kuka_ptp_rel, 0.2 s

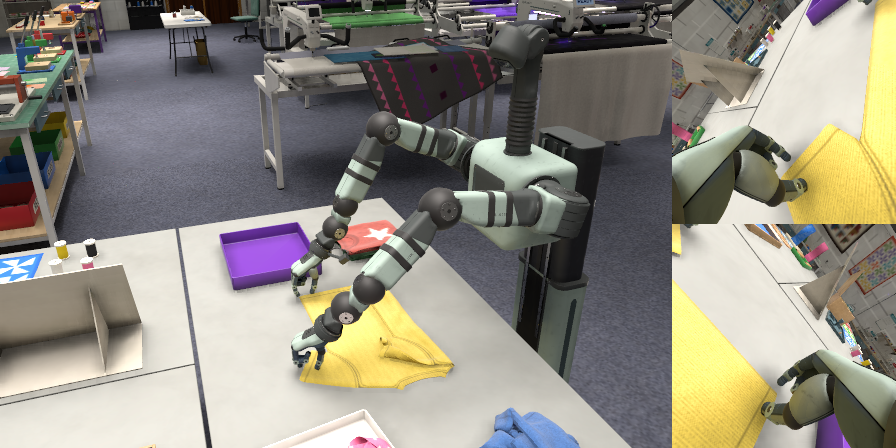R joints 119 -5 5 94 6 13 6, 590 -148 25, 1 0 -100, 100 0 1, 16, tips 13 20 105, 13 59 105, 5 37 62, -8 34 55. L joints 105 -5 -17 62 -31 -5 -10, 661 152 22, 0 0 -100, -87 49 0, 16, tips 13 -19 105, 13 -59 105, 5 -36 62, -8 -34 55. Torso joints 709. Base. Camera 896 1185 893, -26 -86 -44, -95 30 -3

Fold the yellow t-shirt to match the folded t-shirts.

R: PTP_REL {A1 -0.70, A2 -0.16, A3 0.05, A4 -0.46, A5 0.14, A6 0.24, A7 0.13}
R: GRIP(15.9)
L: PTP_REL {A1 -0.39, A2 -0.04, A3 0.05, A4 -0.12, A5 0.15, A6 0.25, A7 -0.05}
L: GRIP(16.6)
